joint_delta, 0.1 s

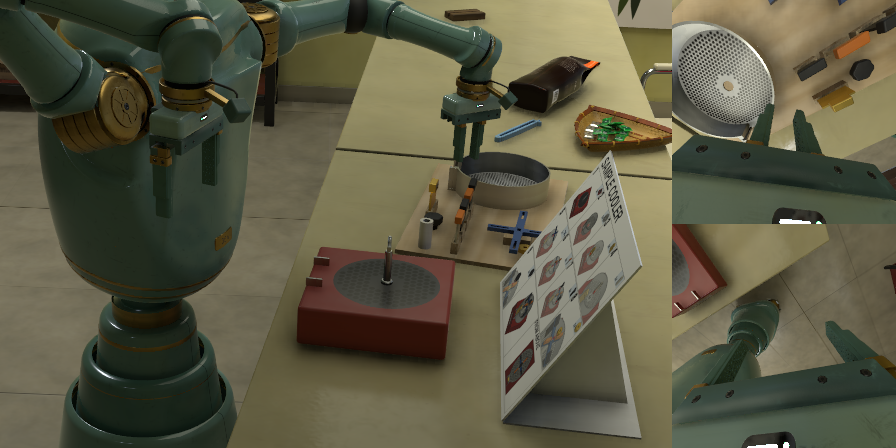R joints 30 141 -5 136 164 -85 50, 279 -337 310, 0 0 -100, 0 -100 0, 110. L joints 96 81 -92 99 121 -103 14, 434 483 114, 0 -1 -100, -59 -80 1, 28. Torso joints 294. Base. Camera 958 -1521 897, -33 84 -42, 92 39 5

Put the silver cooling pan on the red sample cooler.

L477503498471476536445500 B500500500
